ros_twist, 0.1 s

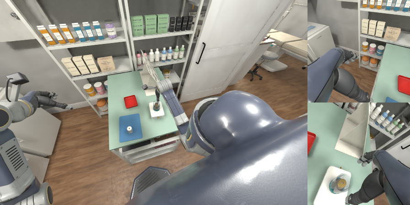R 482 -367 196, 3 3 -100, 80 -60 1, 86, tips 15 -3 125, 23 97 125, 6 97 125, -10 41 67, -21 39 60. L 560 113 411, 24 -53 -81, -93 -35 -4, 96, tips 15 12 123, 21 -106 124, 4 -106 125, -13 -107 122, -28 -104 102. Base. Head -36 52. Camera 95 -45 760, 50 -37 -79, -59 -81 0

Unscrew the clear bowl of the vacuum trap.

right_twist: {linear: {x: 0.011, y: 0.007, z: -0.024}, angular: {x: -0.03, y: 0.10, z: 0.01}}
right_gripper: {position: 0.086}
right_thumb: {thumb_x: 0.000, thumb_y: 0.000, thumb_z: 0.000}
right_index: {index_x: 0.000, index_y: 0.000, index_z: 0.000}
right_middle: {middle_x: 0.000, middle_y: 0.000, middle_z: 0.000}
right_ring: {ring_x: 0.000, ring_y: 0.000, ring_z: 0.000}
right_little: {little_x: 0.000, little_y: 0.000, little_z: 0.000}
left_twist: {linear: {x: 0.000, y: 0.000, z: 0.000}, angular: {x: 0.00, y: 0.00, z: 0.00}}
left_gripper: {position: 0.096}
left_thumb: {thumb_x: 0.000, thumb_y: 0.000, thumb_z: 0.000}
left_index: {index_x: 0.000, index_y: 0.000, index_z: 0.000}
left_middle: {middle_x: 0.000, middle_y: 0.000, middle_z: 0.000}
left_ring: {ring_x: 0.000, ring_y: 0.000, ring_z: 0.000}
left_little: {little_x: 0.000, little_y: 0.000, little_z: 0.000}
cmd_vel: {linear: {x: 0.000, y: 0.000}, angular: {z: 0.00}}
head: {pan: 0.00, tilt: 0.00}
